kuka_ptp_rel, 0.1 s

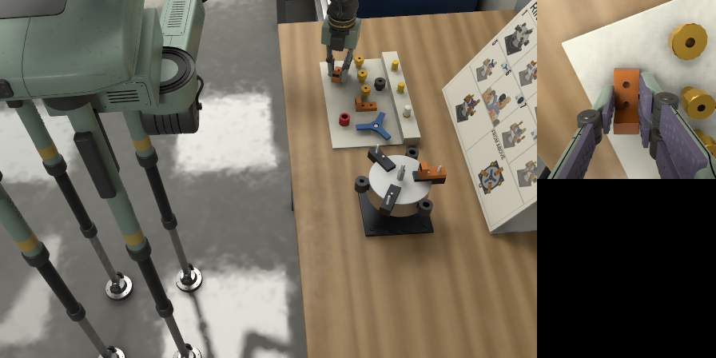R joints -88 101 82 111 -103 -94 86, 615 237 30, 0 0 -100, 94 -35 0, 21. Torso joints 605. Base. Camera 409 -854 1009, 1 61 -79, 100 -6 -4

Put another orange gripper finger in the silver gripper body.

PTP_REL {A1 0.22, A2 1.40, A3 -1.40, A4 -0.76, A5 -1.78, A6 -0.98, A7 -0.94}
GRIP(11.9)
SET_torso({t1 1.2})
